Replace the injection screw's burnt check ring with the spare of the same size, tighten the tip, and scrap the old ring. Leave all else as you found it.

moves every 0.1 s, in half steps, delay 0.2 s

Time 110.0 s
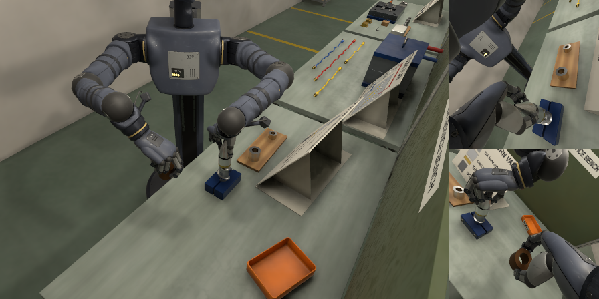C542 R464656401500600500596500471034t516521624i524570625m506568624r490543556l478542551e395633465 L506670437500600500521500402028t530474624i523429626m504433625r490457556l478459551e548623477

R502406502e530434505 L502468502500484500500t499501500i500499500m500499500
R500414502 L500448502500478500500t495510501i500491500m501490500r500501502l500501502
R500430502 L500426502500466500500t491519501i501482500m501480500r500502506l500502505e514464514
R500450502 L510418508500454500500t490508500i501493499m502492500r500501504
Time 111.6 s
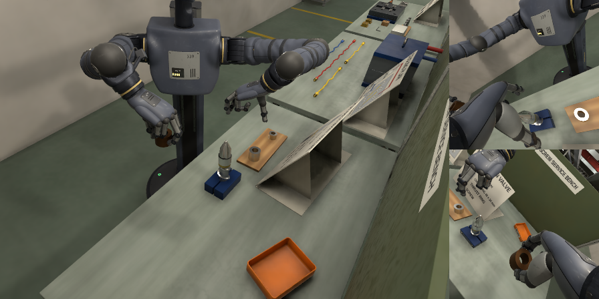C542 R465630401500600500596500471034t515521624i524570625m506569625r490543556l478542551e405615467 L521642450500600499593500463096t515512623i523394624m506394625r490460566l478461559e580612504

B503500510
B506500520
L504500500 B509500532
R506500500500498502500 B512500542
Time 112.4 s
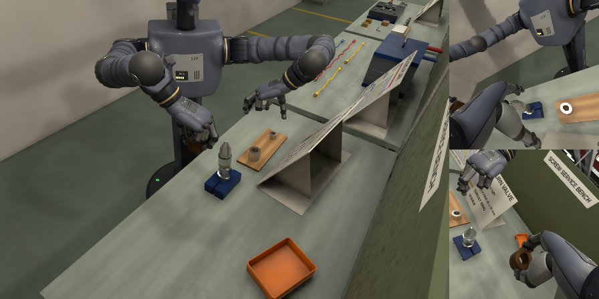C542 R494630398500600500599500489034t515521624i524570625m506569625r490543556l478542551e425615452 L542642455500600500598500480096t515512623i523394624m506394625r490460566l478461559e590612518

B522502577
B522502580
B523502580
L502500504 B523502579
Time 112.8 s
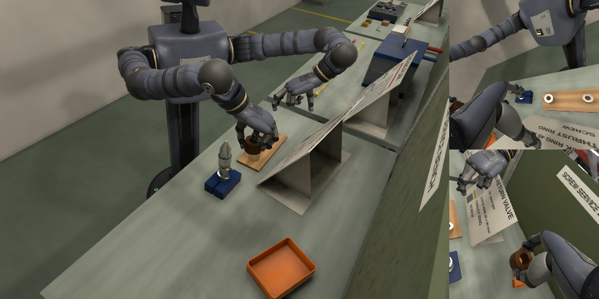C542 R533630400500600500599500512034t515521624i524570625m506569625r490543556l478542551e454614438 L567642466500600500600500502096t515512623i523394624m506394625r490460566l478461559e599612539

B523502579
B521502575
B520502570
B519501563
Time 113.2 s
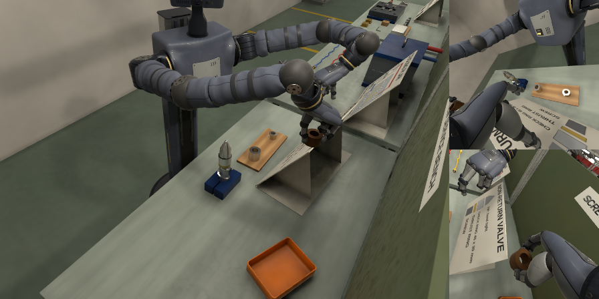C542 R572630412500600500594500535034t515521624i524570625m506569625r490543556l478542551e486614430 L589642485500600500597500525096t515512623i523394624m506394625r490460566l478461559e604612563

L496498502 B517501556
L496498498 B514501548
R496498498 B511501539
L496498500 B508501528
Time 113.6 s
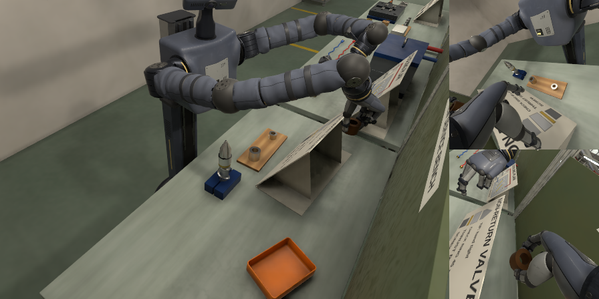C542 R597630425500600499587501549034t515521624i524570625m506569625r490543556l478542551e506614429 L602642499500600500591500540096t515512623i523394624m506394625r490460566l478461559e604612577

B505501518
R494496498 L496498498 B502501508
L496498496
hold
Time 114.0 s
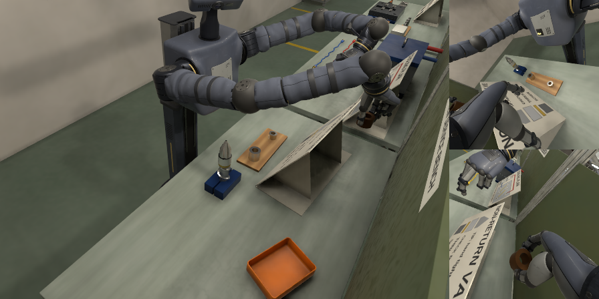C542 R607630433500600499583501556034t515521624i524570625m506569625r490543556l478542551e519614430 L607642507500600500588500547096t515512623i523394624m506394625r490460566l478461559e603612586

hold
hold
hold
hold
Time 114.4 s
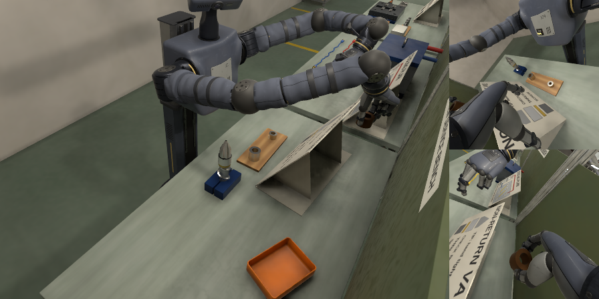C542 R607629432500600500583500556034t515521624i524570625m506569625r490543556l478542551e519614430 L607642507500600500588500547096t515512623i523394624m506394625r490460566l478461559e603612586

hold
R492498492500506500500 B500500500
R485498482500514500500
R473498469500522500500
R465498459500530500500
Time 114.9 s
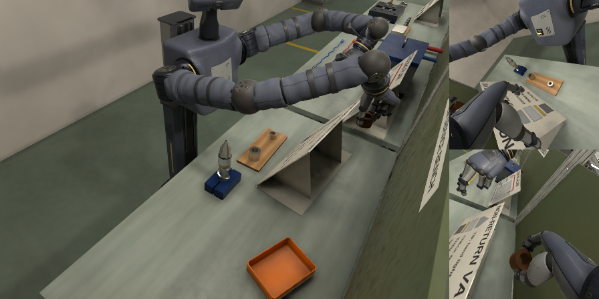C542 R606629432500600500584500554034t515521624i524570625m506569625r490543556l478542551e518615429 L607642507500600500588500547096t515512623i523394624m506394625r490460566l478461559e603612586

R459498453500534500500
R459498451500536500500
R459498451500536500500
R459498453500536500500
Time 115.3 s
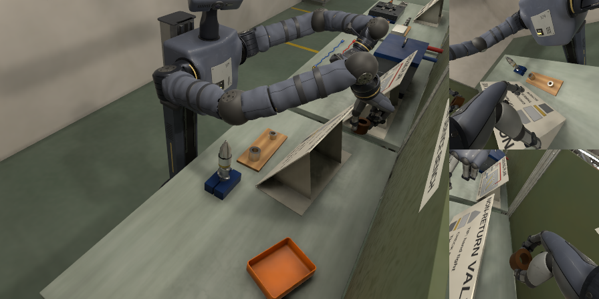C542 R599630422500600499595501532034t515521624i524570625m506569625r490543556l478542551e506618417 L607642507500600500588500547096t515512623i523394624m506394625r490460566l478461559e603612586

R459498453500536500500e449498471
R459496451500536500500e451496475
R459496451500536500500e455498479
R459498453500536500500e457498481
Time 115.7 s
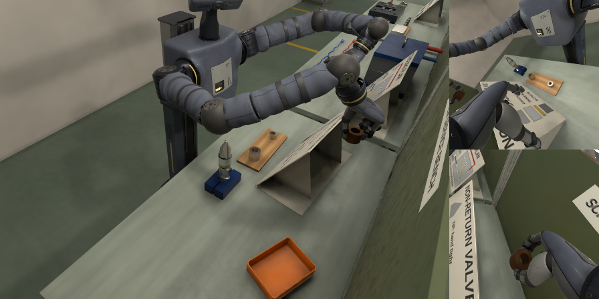C542 R590630411500600499600500505034t515521624i524570625m506569625r490543556l478542551e495618410 L607642507500600500588500547096t515512623i523394624m506394625r490460566l478461559e603612586

R461502453500536500500
R463506455500536500500
R465516457500536500500
R467522461500536500500
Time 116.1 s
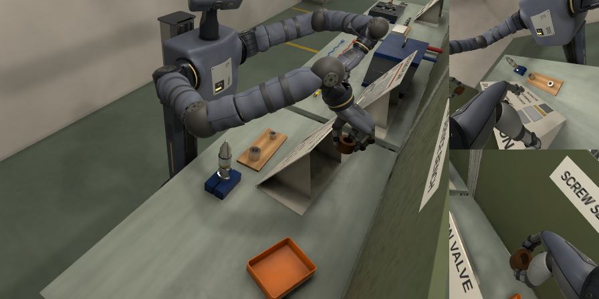C542 R583630402500600500598500481034t515521624i524570625m506569625r490543556l478542551e488618407 L607642507500600500588500547096t515512623i523394624m506394625r490460566l478461559e603612586

R469530463500536500500
R473538467500536500500
R475544469500536500500
R475546471500536500500
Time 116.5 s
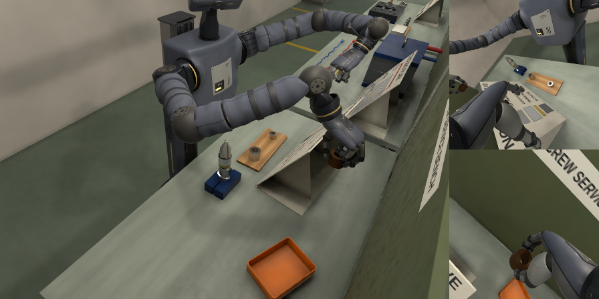C542 R576635393500600500589500455034t515521624i524570625m506569625r490543556l478542551e481621403 L607642507500600500588500547096t515512623i523394624m506394625r490460566l478461559e603612586

R475548471500536502500e478514493
R475548471500536502500e482510496
R475548471500536500500e484514496
R477548471500536500500e488518496
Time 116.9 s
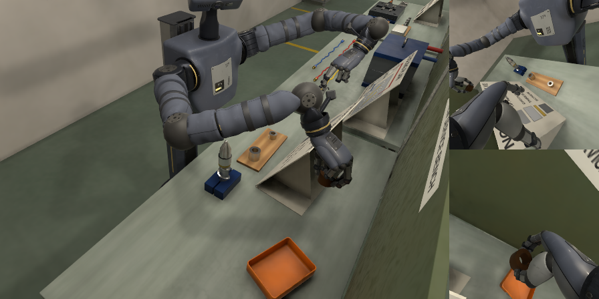C542 R570645386500600500573500432034t515521624i524570625m506569625r490543556l478542551e476625401 L607642507500600500588500547096t515512623i523394624m506394625r490460566l478461559e603612586

R477548471500536500500e492514496
R475548471500536500500
R475548471500536500500
R477548471500536500500
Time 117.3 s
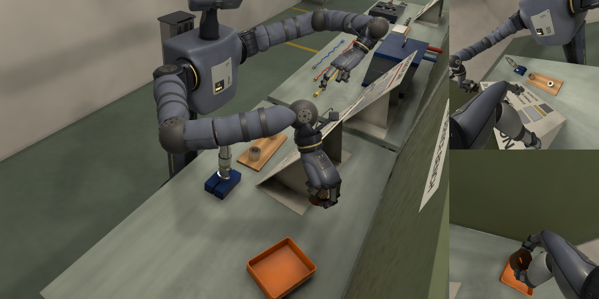C542 R565658378500600500549500413034t515521624i524570625m506569625r490543556l478542551e473629400 L607642507500600500588500547096t515512623i523394624m506394625r490460566l478461559e603611586

R475548469500538500500
R475550469500538502500
R475548471500536502500
R477548473498536500500
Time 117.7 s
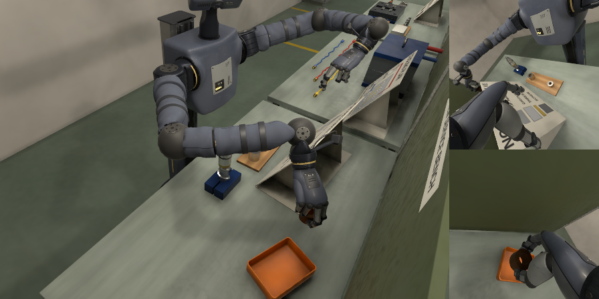C542 R560668372500600500526500404034t515521624i524570625m506569625r490543556l478542551e473632400 L607642507500600500588500547096t515512623i523394624m506394625r490460566l478461559e603611586

R477548471498536500500
R477548471500536500500
R477546471500534500500e510512502
R479542473500532500500
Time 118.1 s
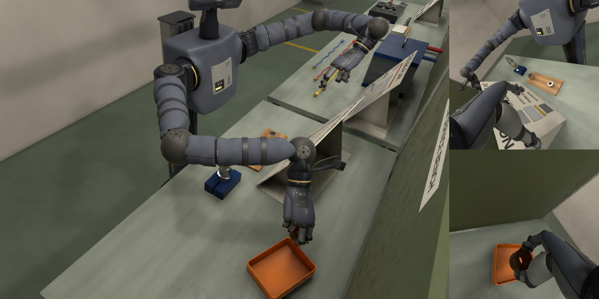C542 R554680365500600500496500400034t515521624i524570625m506569625r490543556l478542551e475638400 L607642507500600500588500547096t515512623i523394624m506394625r490460566l478461559e603611586

R481532479500526500500
R484524486500522500500
R490516490500514500500
R496508494498508500500
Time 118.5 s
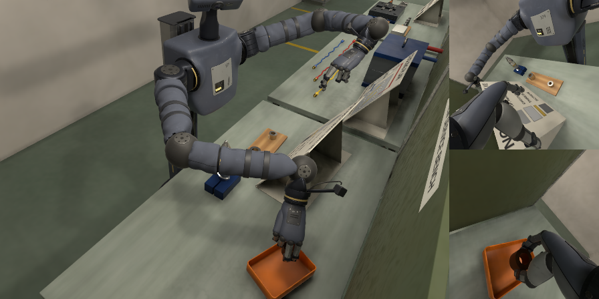C542 R550689360500600500474500404034t515521624i524570625m506569625r490543556l478542551e477641401 L607642507500600500588500547096t515512623i523394624m506394625r490460566l478461559e603612586

R498502498498504500500
R498500500
hold
hold
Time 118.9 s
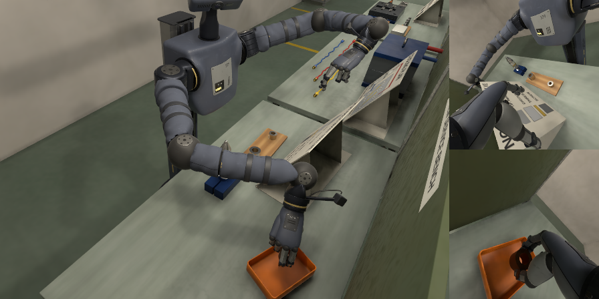C542 R549691358500600500468500405034t515521624i524570625m506569625r490543556l478542551e478641401 L607642507500600500588500547096t515512623i523394624m506394625r490460566l478461559e603612586

R498512498
R500528496
R500538496
R500538498
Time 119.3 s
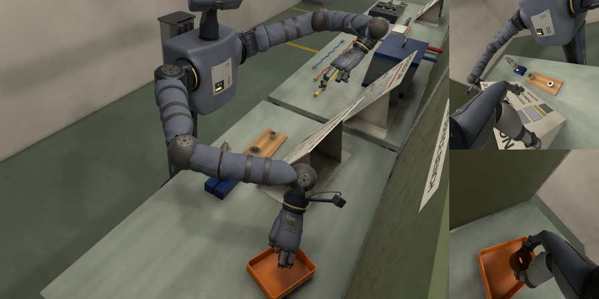C542 R549693358500600500468500405034t515521624i524570625m506569625r490543556l478542551e478642401 L607642507500600500588500547096t515512623i523394624m506394625r490460566l478461559e603612586

R500540502
R500538502
R500530502
R500520500t501523494i498487497m500490496
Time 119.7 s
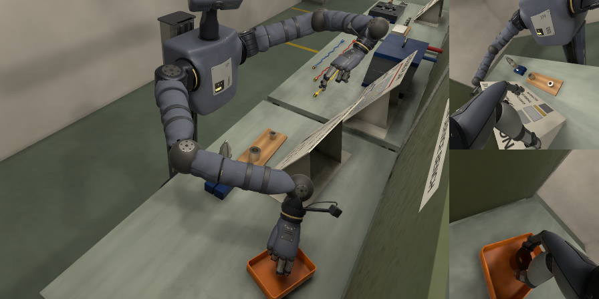C542 R549704357500600500468500405034t515521624i524570625m506569625r490543556l478542551e479647402 L607642507500600500588500547096t515512623i523394624m506394625r490460566l478461559e603612586

Rt500508499i499496499m500497499
Rt500499500i500501500m500501500
Rt500498500i500502500m500502500
Rt500498500i500503500m500503500
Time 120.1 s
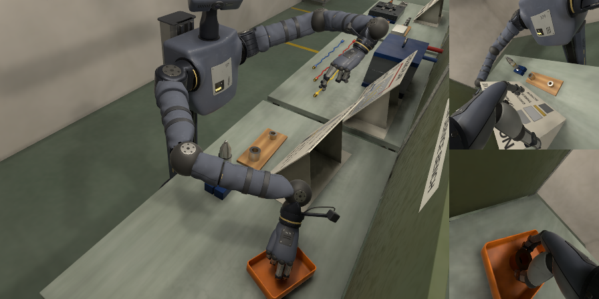C542 R549707357500600500468500405036t515519624i524571625m506569625r490543556l478542551e479649402 L607642507500600500588500547096t515512623i523394624m506394625r490460566l478461559e603612586

Rt500497500i500504500m500504500
Rt501493500i500509500m500510500r500498504l500498504
Rt500495500i500506500r500499503l500499503
Ri500504500r500498507l501498506
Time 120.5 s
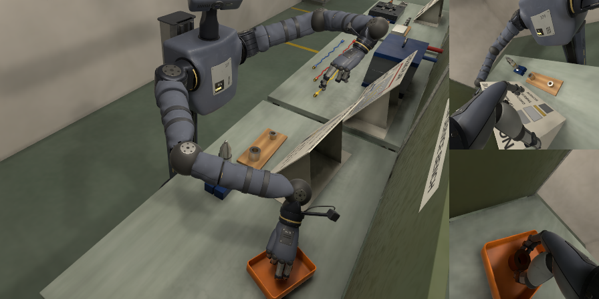C542 R549706357500600499468499405043t515517624i524575625m506573625r490543556l478542551e479648402 L607642507500600500588500547096t515512623i523394624m506394625r490460566l478461559e603612586

Rr500499504l501499503
R500502500l500500502
Rr500500502l500500502
Rt500501500r500500502l501499502
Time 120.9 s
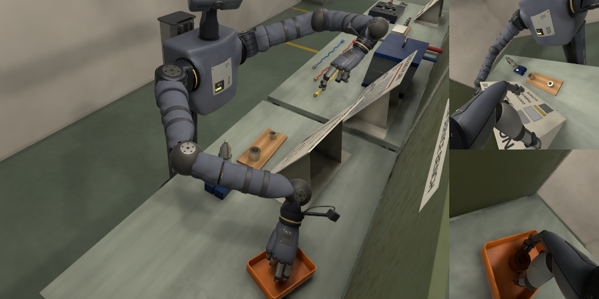C542 R549706357500600500468500405053t515512624i524580625m506581625r490540562l479539556e479648402 L607642507500600500588500547096t515512623i523394624m506394625r490460566l478461559e603612586

Rr500500502l501499503
Rr500500502
R500490502r500500502
R500476502e496484498
R500462500e498474496
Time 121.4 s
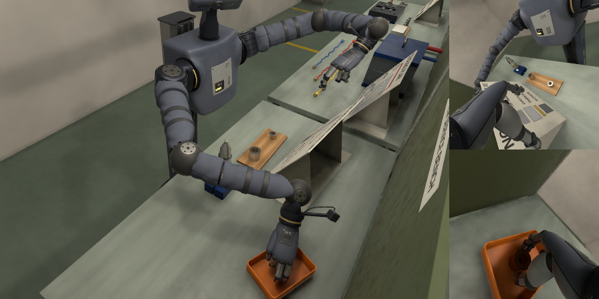C542 R549706357500600500468500405053t515513624i524580625m506581625r490540565l479539559e479649402 L607642507500600500588500547096t515512623i523394624m506394625r490460566l478461559e603612586

R498448500
R500436500t500496500i500504500m500504500
R500430500
R500424500t500497500
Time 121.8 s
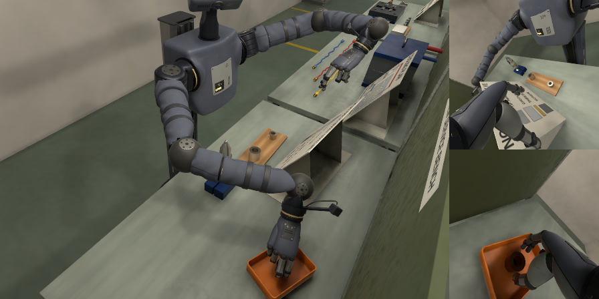C542 R549697358500600499468499405053t515513624i524580625m506581625r490540566l479539559e478643401 L607642507500600500588500547096t515512623i523394624m506394625r490460566l478461559e603612586

R498416500
R500416500
R500428500
R500446500
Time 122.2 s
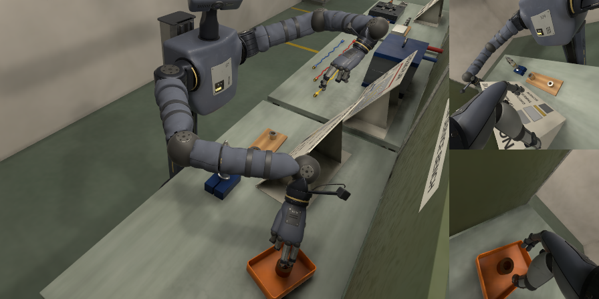C542 R549682357500600499468500405060t515510624i524584625m506584625r490540566l479539559e478638401 L607642507500600500588500547096t515512623i523394624m506394625r490460566l478461559e603612586

R500466500e500478502
R500482500
hold
hold
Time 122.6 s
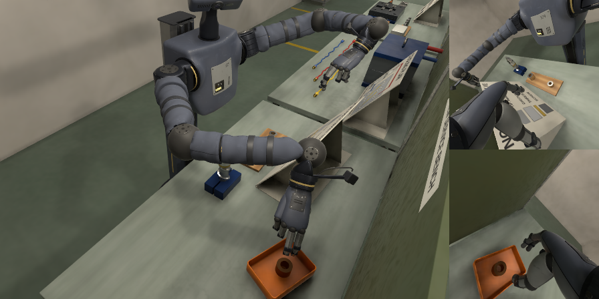C542 R549669357500600500468500405060t515510624i524584625m506585625r490540566l479539559e479632401 L607642507500600500588500547096t515512623i523394624m506394625r490460566l478461559e603612586

hold
hold
hold
hold
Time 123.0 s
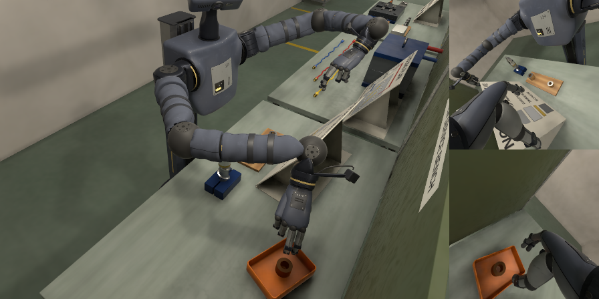C542 R549669357500600500468500405060t515510624i524584625m506585625r490540566l479539559e479632401 L607642507500600500588500547096t515512623i523394624m506394625r490460566l478461559e603612586

hold
hold
hold
hold
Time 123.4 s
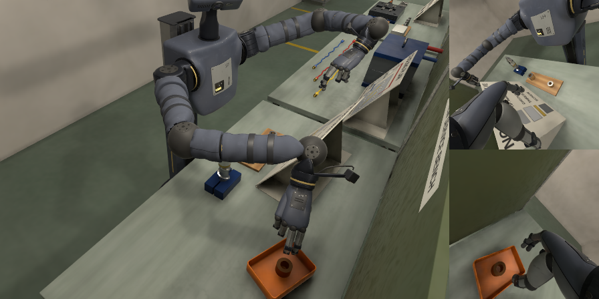C542 R549669357500600500468500405060t515510624i524584625m506585625r490540566l479539559e479632401 L607642507500600500588500547096t515512623i523394624m506394625r490460566l478461559e603612586

done
